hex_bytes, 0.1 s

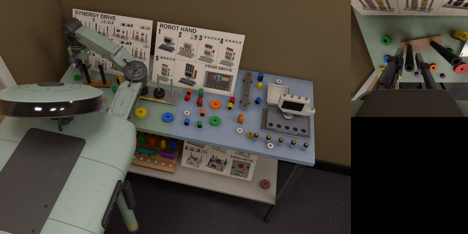R -445 1075 1130, 0 100 0, 97 0 -24, 30. Base. Camera 1175, 0 79 61, 100 0 0

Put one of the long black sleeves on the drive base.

8008008008008007F2FFF800800800
